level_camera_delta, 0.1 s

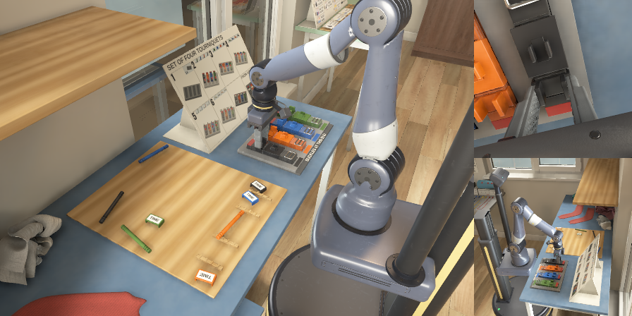R 80 651 898, 0 100 -1, -50 0 -87, 33. Base. Camera 698, 0 63 78, 100 0 0

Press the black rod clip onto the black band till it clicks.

R501503500500500500467 B500500500
